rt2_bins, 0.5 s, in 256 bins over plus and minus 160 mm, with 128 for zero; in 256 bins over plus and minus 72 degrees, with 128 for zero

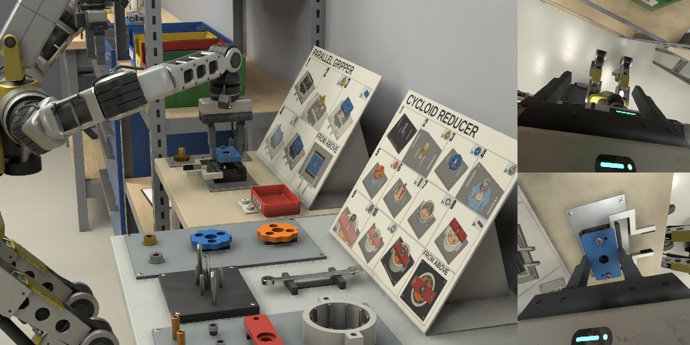R 440 -343 65, 0 0 -100, -99 14 0, 49. L 255 114 224, 0 0 -100, 0 -100 0, 110. Base. Camera -194 -2085 584, 36 89 -29, 92 -38 -1

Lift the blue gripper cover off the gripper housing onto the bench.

0 127 126 141 128 128 128 164 128 128 128 128 128 128 0 128 128 128
